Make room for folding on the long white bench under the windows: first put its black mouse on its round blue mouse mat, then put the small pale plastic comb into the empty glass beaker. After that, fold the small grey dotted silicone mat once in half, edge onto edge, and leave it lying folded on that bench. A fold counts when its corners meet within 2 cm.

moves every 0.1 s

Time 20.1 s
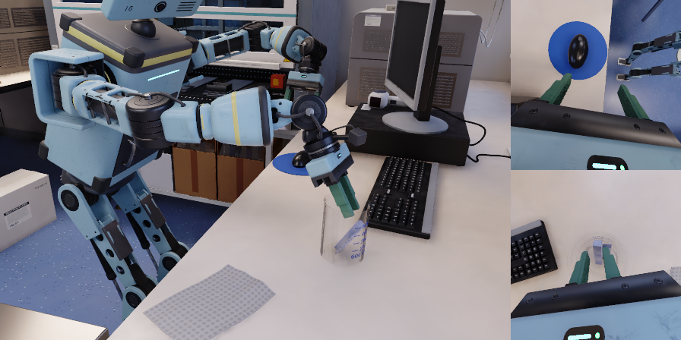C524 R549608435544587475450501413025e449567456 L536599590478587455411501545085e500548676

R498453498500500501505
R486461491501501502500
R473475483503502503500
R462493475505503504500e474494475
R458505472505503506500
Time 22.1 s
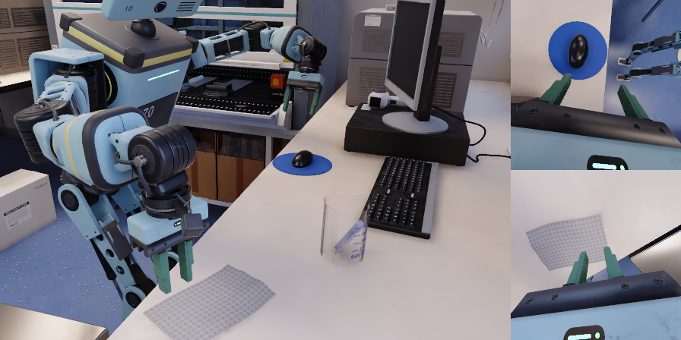C524 R468614383503600499429501429030e407566432 L536599590478587455411501545085e500548676

R486522492502502504500
R496514498
hold
hold
hold
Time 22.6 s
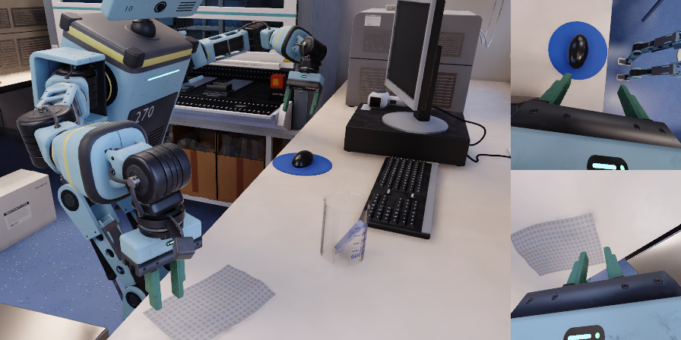C524 R466618382500600500429500430030e408568432 L536599590478587455411501545085e500548676

R500513500
R500526501
R500531501
R500526500500501500500
R500521501
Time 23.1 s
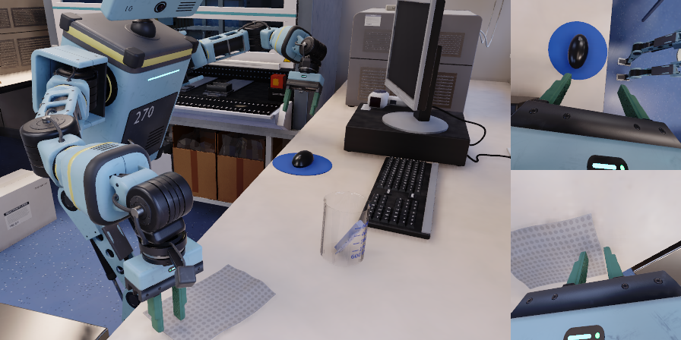C524 R466631382500600500428500431030e408573433 L536599590478587455411501545085e500548676

R500515501500500500500
R500508500
hold
R500504500
hold
R500504500500500501494
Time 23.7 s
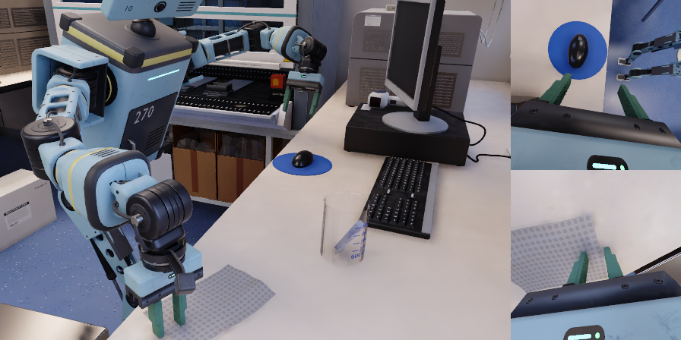C524 R466633382501600500428501430029e408574433 L536599591478587455411501545085e500548676

R501504501
R502504501500500501494
R502504502
R502504502500500501494
R503504503
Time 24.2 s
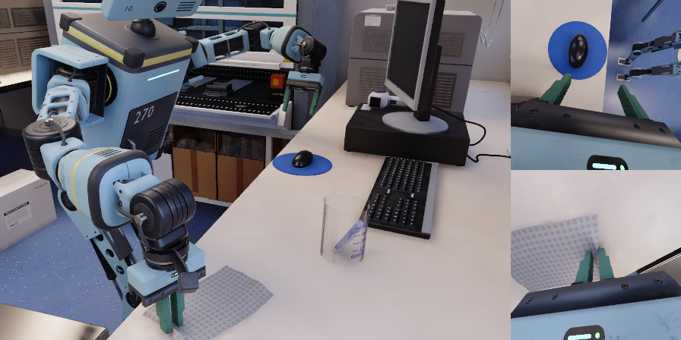C524 R467633383500600500428501431012e409574433 L536599591478587455411501545085e500548676

R503504503500500500496
R504504503
R502504502500500501495
R503504503
R503504503
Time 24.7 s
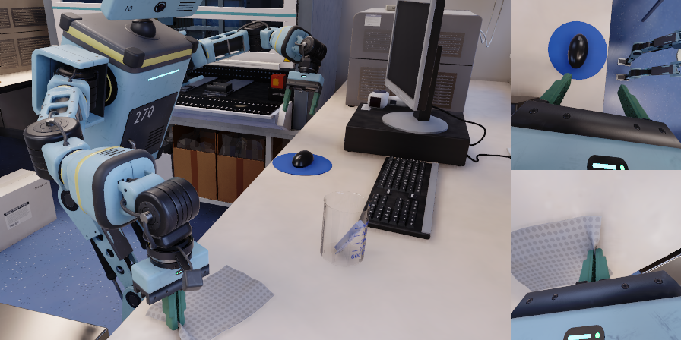C524 R468633384500600500428500431003e409574433 L536599590478587455411501545085e500548676

hold
hold
hold
R504490503e501492500
R507477507
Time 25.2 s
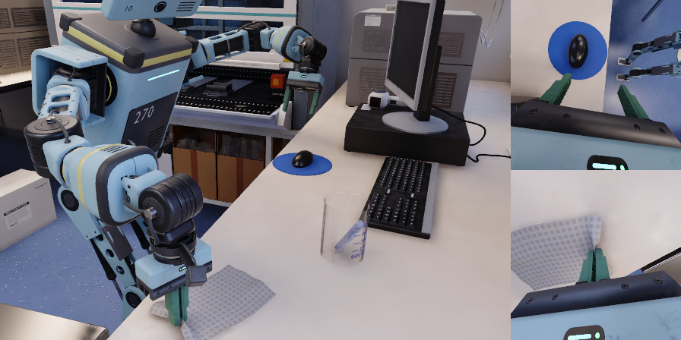C524 R469632385500600500428500431003e409573433 L536599590478587455411501545085e500548676

R511469511497500502500
R514472514494500506500
R519478518493500508500
R522486521492500509500
R524494523492500509500
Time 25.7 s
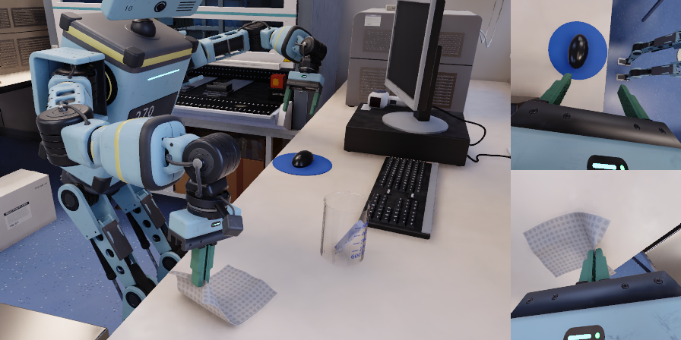C524 R479619395488599489429484431003e415568435 L536599590478587455411501545085e500548676

R524499523492500508500
R524505523492500508500
R523510522492500508500
R522516521493500508500
R521518520494499506500
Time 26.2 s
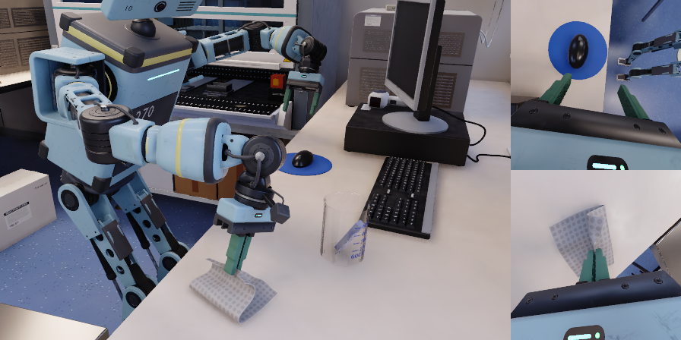C524 R491624407474593476433465435003e430570442 L536599590478587455411501545085e500548676

R519518518494499505500
R515515514495500504500
R509510508
hold
hold
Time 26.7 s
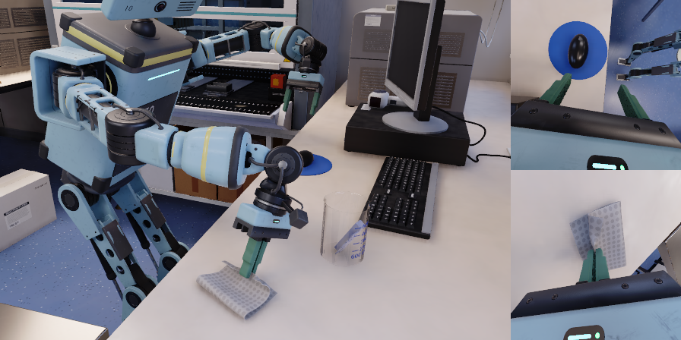C524 R497629412470591471435458437003e439573448 L536599590478587455411501545085e500548676

hold
hold
R498499499500500501526
R497497498
R503494503
R511492510
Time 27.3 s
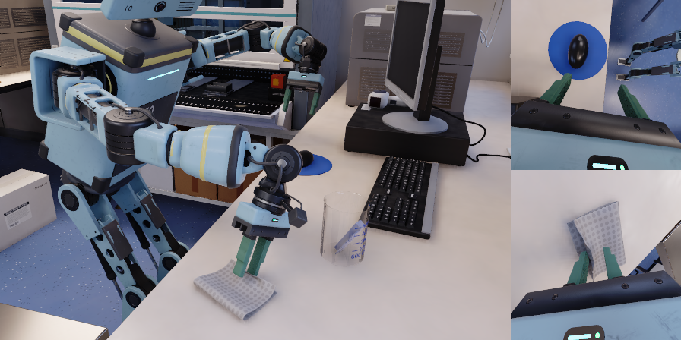C524 R496628411469591471435458437029e439572448 L536599590478587455411501545085e500548676

R515490514
R514487514500500499531e511490508
R512481512502500497500
R509474509505500495500
R507469507507500493500
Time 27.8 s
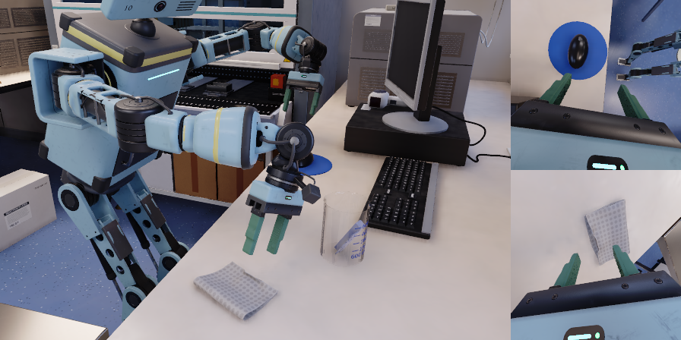C524 R503619418473593474433463435060e443567451 L536599590478587455411501545085e500548676

R506465506507500493500
R505468504506500494500
R503476503505500495500
R501487501503500497500
hold
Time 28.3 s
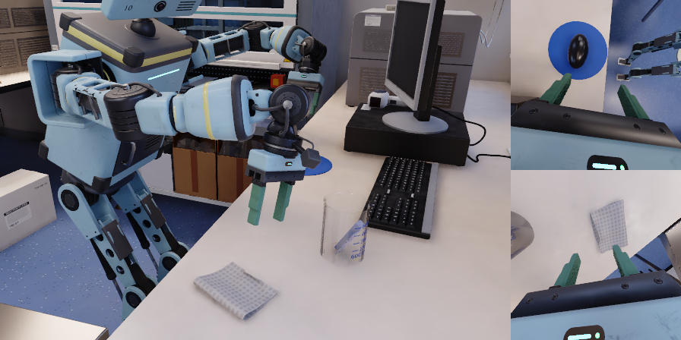C524 R505605420483597483430476432060e441561449 L536599590478587455411501545085e500548676

hold
hold
hold
hold
hold
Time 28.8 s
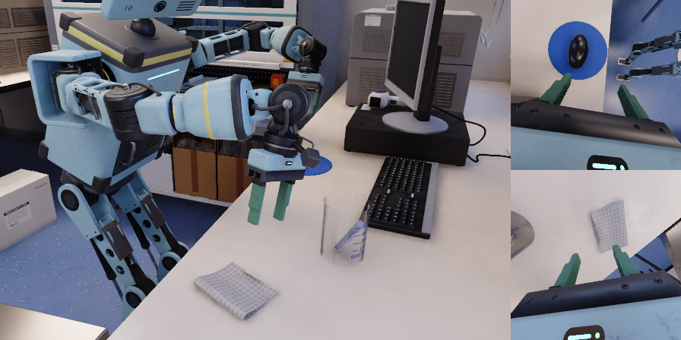C524 R505605420483597483430476432060e441561449 L536599590478587455411501545085e500548676

hold
hold
hold
hold
hold
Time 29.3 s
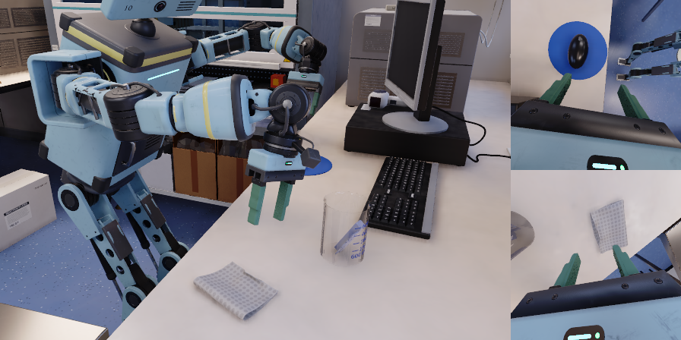C524 R505605420483597483430476432060e441561449 L536599590478587455411501545085e500548676

done
